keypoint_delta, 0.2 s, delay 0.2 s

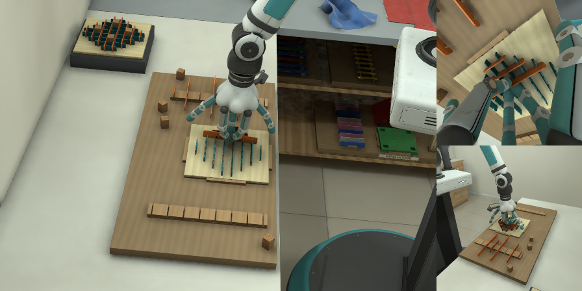R 105 1004 1299, -7 100 -2, -5 -2 -100, 2, tips 0 -7 147, 99 -32 139, 6 8 147, -7 8 147, -100 -33 139. Camera 1068, 5 63 78, 100 -7 0

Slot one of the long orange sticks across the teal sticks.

R500500500500500505500500496t500499500i501500500m500501500r500501500l500500500
